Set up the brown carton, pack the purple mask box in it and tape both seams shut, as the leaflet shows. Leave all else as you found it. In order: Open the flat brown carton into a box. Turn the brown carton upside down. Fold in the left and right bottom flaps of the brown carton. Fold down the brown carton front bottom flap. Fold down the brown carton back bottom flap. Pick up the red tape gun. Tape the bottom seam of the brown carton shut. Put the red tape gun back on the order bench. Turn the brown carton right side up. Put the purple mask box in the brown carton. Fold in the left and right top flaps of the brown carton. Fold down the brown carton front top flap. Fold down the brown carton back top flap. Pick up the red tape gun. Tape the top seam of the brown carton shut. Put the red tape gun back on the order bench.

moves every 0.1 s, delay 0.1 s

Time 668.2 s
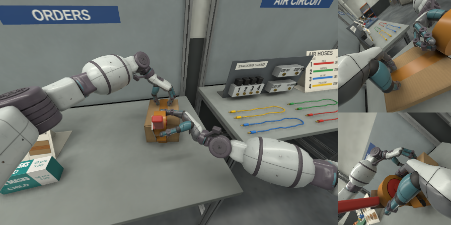C539 R490594357400500497497491600106t521489653i530619657m506613655e640584275 L487603408500600501400500500043t521474652i529410654m506411654e400552320 E500538

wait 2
Li501499501
Rt496534504i500492501 Lt502500500
hold
R500501505 Lt503499500i501499501
R500500503503500500500
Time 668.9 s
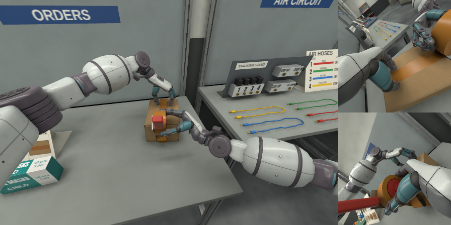C539 R490594357400500497497490599107t521489653i530619657m506613655e640585275 L487603408499600501400499500042t520473653i530410654m506411654e400552320 E500538

R500499500504501500500 Li501499501
R501497499505501500500
R501496499505501500500 Li500499501
R500496499505501500500t502533505i499491501e501498501
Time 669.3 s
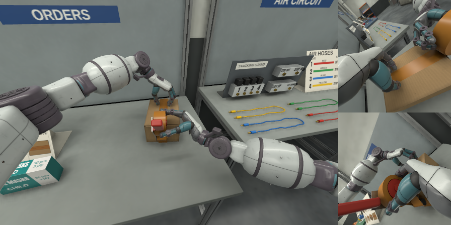C539 R490594356400500497497487599106t517490652i530619657m506614655e640585274 L487603408500600500400500501042t521473653i531411655m506411654e400552320 E500538

R500496499504501500500t504533505 Li500499501
R500496501503500500500 Li500499501
R500497502502500501500t505534505
hold
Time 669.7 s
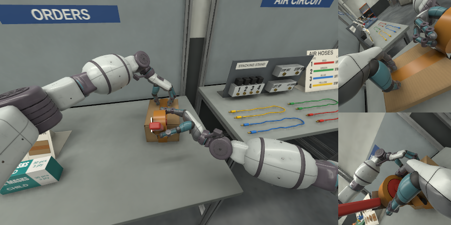C539 R490591355400501498498482598107t517490652i530619657m506614655e641584274 L487603407500600500400500501042t522473653i530411655m506411654e400552320 E500538

R499500502501501500500 Lt501499500
Li500499500
Lt500499500
Lt500499500
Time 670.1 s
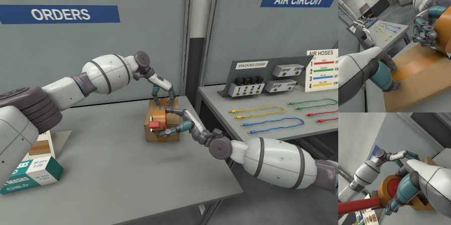C539 R490591356400501499499481598107t519490653i530620656m506614655e640584274 L487603407500600500400500501041t522473653i530411655m506411654e400552320 E500538

Rt504534505i498491501 Li500499500
R500500503 Lt500499500
hold
hold
R500501503
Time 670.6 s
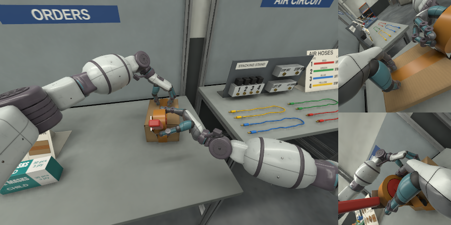C539 R490591356400501499499481598107t520490653i529620656m505614655e640584274 L487603407499600500400499501041t522472653i530411654m506411654e400552320 E500538

Lt499500500
Li500500501
hold
R500500503
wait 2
R500501503
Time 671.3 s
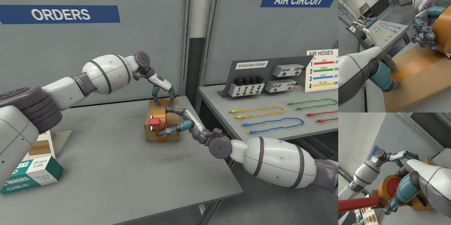C539 R490591356400501499499482598107t522490653i528620656m505614655e640584274 L487603407500600500400500501041t522473653i530411655m506411654e400552320 E500538

Li501499500
Rt500534504
hold
Lt499500500
hold
Lt498500500
Rt498532504i500490501 Lt498501500
R500500500
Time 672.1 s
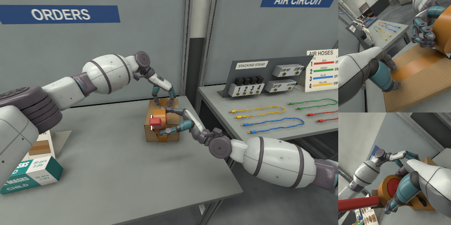C539 R490591356400501499499482598106t522491653i528620656m505614655e640584274 L487603407499600500400499500041t522473653i530411654m506411654e400552320 E500538

R500499497
R499498491 L498509500
R499497486 L498506501t498501500i500499501
R497496481500499500500t505532505 L499501501
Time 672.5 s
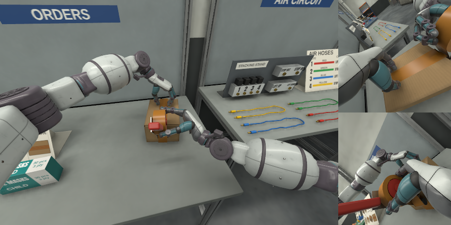C539 R490590353400501499499481598106t517491653i529620656m505614655e641584273 L487603407499600500400499500041t521473653i530411654m506411654e400552319 E500538

R495495478500497499500 L499494501
R492495477500494497500 L499486500t501500500
R488495478499491495500 L498478499
R485495480499488493500 L496474496i500501499
